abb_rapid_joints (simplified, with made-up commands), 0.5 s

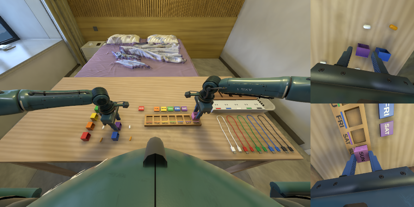R joints 91 47 -114 98 -92 67 -40, 464 -241 65, 0 1 -100, 100 1 0, 35. L joints 83 51 -108 109 79 -67 150, 411 213 46, 0 -5 -100, -100 0 0, 54. Torso joints 383. Base. Head 0 48. Camera 108 0 549, 67 0 -74, 0 -100 0
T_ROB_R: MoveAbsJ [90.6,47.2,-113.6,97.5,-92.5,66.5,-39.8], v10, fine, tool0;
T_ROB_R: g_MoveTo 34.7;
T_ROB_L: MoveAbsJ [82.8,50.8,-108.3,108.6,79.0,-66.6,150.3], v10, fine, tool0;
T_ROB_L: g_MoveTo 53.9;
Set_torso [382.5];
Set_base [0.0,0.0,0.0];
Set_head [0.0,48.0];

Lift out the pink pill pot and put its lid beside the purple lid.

T_ROB_R: MoveAbsJ [91.7,45.9,-108.4,99.2,-82.8,62.9,-40.1], v200, fine, tool0;
T_ROB_R: g_MoveTo 0.0;
T_ROB_L: MoveAbsJ [80.5,53.1,-99.5,105.5,94.8,-57.5,138.2], v150, fine, tool0;
T_ROB_L: g_MoveTo 54.4;
